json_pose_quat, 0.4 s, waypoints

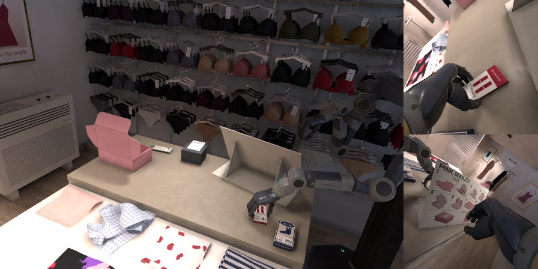R 404 -142 236, 34 6 -94, 92 17 34, 15, tips 15 32 125, 21 62 125, 4 62 126, -12 63 122, -28 65 109. L 698 170 18, 0 0 -100, -96 29 0, 52, tips 16 -11 125, 21 -78 126, 4 -78 126, -13 -76 122, -28 -90 109. Base. Camera 1102 1121 820, -12 -90 -41, -99 10 7
{"right": {"position": [0.404, -0.142, 0.236], "rotation": [0.112, 0.631, 0.756, 0.133], "gripper": 0.015, "thumb": [0.015, 0.032, 0.125], "index": [0.021, 0.062, 0.125], "middle": [0.004, 0.062, 0.126], "ring": [-0.012, 0.063, 0.122], "little": [-0.028, 0.065, 0.109]}, "left": {"position": [0.698, 0.170, 0.018], "rotation": [0.001, 0.597, -0.802, 0.001], "gripper": 0.052, "thumb": [0.016, -0.011, 0.125], "index": [0.021, -0.078, 0.126], "middle": [0.004, -0.078, 0.126], "ring": [-0.013, -0.076, 0.122], "little": [-0.028, -0.090, 0.109]}, "base": [0.000, 0.000, 0.000]}

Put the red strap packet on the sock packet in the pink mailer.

{"right": {"position": [0.405, -0.142, 0.236], "index": [0.021, 0.062, 0.126], "middle": [0.004, 0.062, 0.125]}, "left": {"position": [0.698, 0.170, 0.025], "gripper": 0.035, "thumb": [0.016, -0.026, 0.123], "index": [0.021, -0.070, 0.124], "middle": [0.004, -0.074, 0.125], "ring": [-0.013, -0.074, 0.122]}}
